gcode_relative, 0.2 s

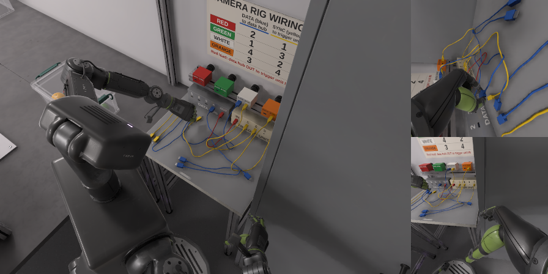R 312 -144 136, -14 61 -78, 98 22 0, 96, tips 15 -12 123, 21 106 124, 4 106 125, -13 107 122, -28 104 102. L 451 404 58, 57 21 -79, -34 94 0, 4, tips 15 -34 124, 16 -61 125, 7 -46 62, -10 -43 56, -22 -42 51. Base. Camera 61 -356 1085, 30 50 -81, 85 -53 -1

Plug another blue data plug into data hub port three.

T2 G91 G1 X20.7 Y7.5 Z-0.9 A-0.2 B0.0 C0.9 S0.0
